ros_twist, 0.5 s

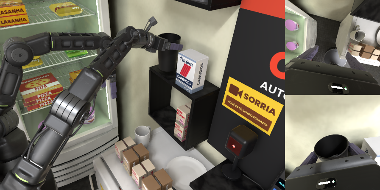R 808 49 528, 93 16 -34, 17 -99 0, 100. L 549 199 282, 0 0 -100, 0 -100 0, 110. Camera 187 -684 913, 44 69 -57, 84 -54 0

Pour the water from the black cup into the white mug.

right_twist: {linear: {x: -0.126, y: -0.034, z: 0.000}, angular: {x: 0.00, y: 0.00, z: 0.00}}
right_gripper: {position: 0.095}
left_twist: {linear: {x: 0.000, y: 0.000, z: 0.000}, angular: {x: 0.00, y: 0.00, z: 0.00}}
left_gripper: {position: 0.110}
